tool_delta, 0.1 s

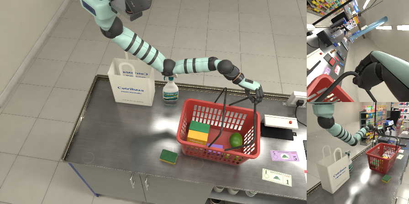R 483 1040 748, 25 82 -52, 89 -40 -20, 3, tips 15 38 124, 21 55 124, 5 58 125, -11 54 121, -30 54 109. Base. Camera 1402, -3 81 59, 100 4 0

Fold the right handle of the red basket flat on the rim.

R517514536500494499497t501509497i500498498m500496498r500499499l500500500 B500500500
